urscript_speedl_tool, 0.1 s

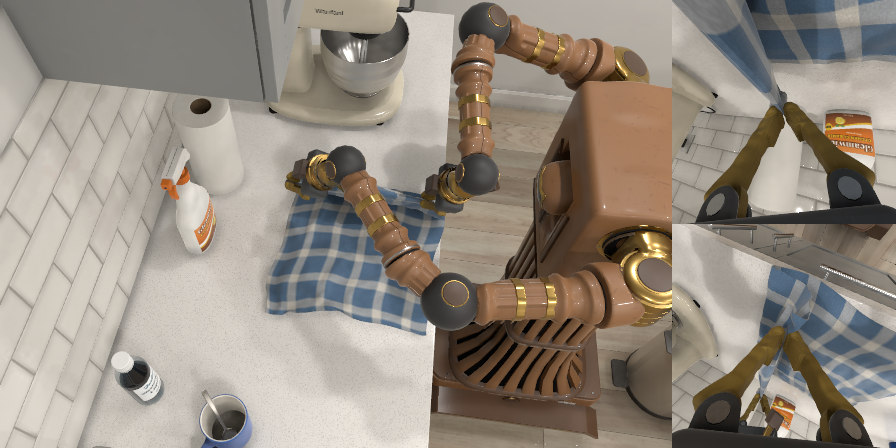R 196 1028 672, -24 91 35, -14 32 -94, 2. L -83 1025 714, -50 78 38, -18 33 -93, 2. Camera 1118, 0 86 51, 100 0 0

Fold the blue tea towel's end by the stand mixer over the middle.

speedl(in_tool([0.007, 0.085, 0.047, 0.16, 0.04, -0.06]), a=5) # right
rq_move(255) # right
speedl(in_tool([0.022, 0.082, 0.041, 0.14, 0.03, -0.20]), a=5) # left
rq_move(243) # left
